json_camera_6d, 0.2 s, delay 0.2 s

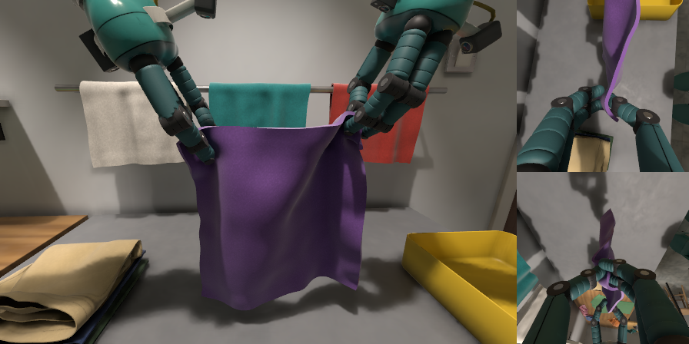R 114 -55 245, -35 87 35, 7 39 -92, 0, tips 0 -5 143, 12 2 144, -12 9 146. L -60 -28 239, 42 82 39, 13 38 -92, 0, tips 0 10 146, 12 -6 148, -12 -6 147. Base. Head -3 15. Camera 1082, 0 -97 -26
{"right": {"position": [0.114, -0.055, 0.245], "rotation": [0.933, 0.302, 0.196, 0.066, 0.392, -0.918], "gripper": 0.000, "thumb": [0.000, -0.005, 0.143], "index": [0.012, 0.002, 0.144], "middle": [-0.012, 0.009, 0.146]}, "left": {"position": [-0.060, -0.028, 0.239], "rotation": [0.897, -0.438, -0.058, 0.126, 0.379, -0.917], "gripper": 0.000, "thumb": [0.000, 0.010, 0.146], "index": [0.012, -0.006, 0.148], "middle": [-0.012, -0.006, 0.147]}, "base": [0.000, 0.000, 0.000], "head": [-0.052, 0.262]}

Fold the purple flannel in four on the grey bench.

{"right": {"position": [0.118, -0.046, 0.241], "rotation": [0.945, 0.286, 0.156, 0.034, 0.392, -0.919], "gripper": 0.000, "thumb": [0.000, 0.004, 0.138], "index": [0.012, -0.002, 0.142], "middle": [-0.012, -0.001, 0.142]}, "left": {"position": [-0.062, -0.041, 0.233], "rotation": [0.948, -0.315, -0.055, 0.079, 0.397, -0.914], "gripper": 0.000, "thumb": [0.000, -0.008, 0.138], "index": [0.012, 0.008, 0.141], "middle": [-0.012, 0.006, 0.141]}, "base": [0.000, 0.000, 0.000], "head": [-0.051, 0.262]}
